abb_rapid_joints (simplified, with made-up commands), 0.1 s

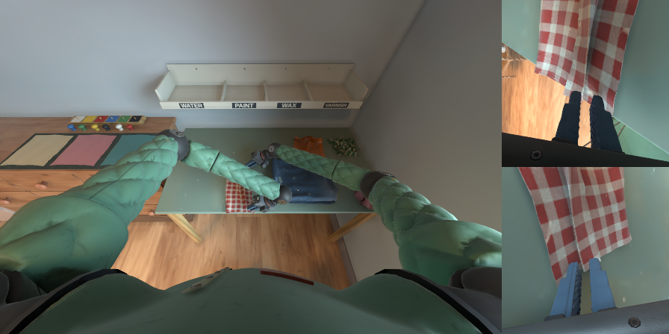R joints 48 28 -77 75 102 -44 -158, 795 15 786, 0 74 -67, -1 67 74, 12. L joints 67 8 -121 97 68 -105 102, 506 0 787, 0 69 -72, 1 -72 -69, 12. Torso joints 869. Base. Head 0 52. Camera 141 -2 1621, 61 0 -79, 0 -100 0
T_ROB_R: MoveAbsJ [48.4,28.2,-77.3,75.1,101.8,-43.8,-158.2], v10, fine, tool0;
T_ROB_R: g_MoveTo 11.6;
T_ROB_L: MoveAbsJ [67.2,8.0,-120.6,96.9,68.5,-105.1,102.3], v10, fine, tool0;
T_ROB_L: g_MoveTo 12.4;
Set_torso [869.2];
Set_base [0.0,0.0,0.0];
Set_head [0.0,51.9];

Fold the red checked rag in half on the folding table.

T_ROB_R: MoveAbsJ [49.6,29.4,-78.8,76.0,99.6,-44.4,-155.7], v150, fine, tool0;
T_ROB_R: g_MoveTo 15.6;
T_ROB_L: MoveAbsJ [67.3,7.6,-120.0,96.9,68.3,-102.9,102.3], v100, fine, tool0;
Set_torso [870.2];
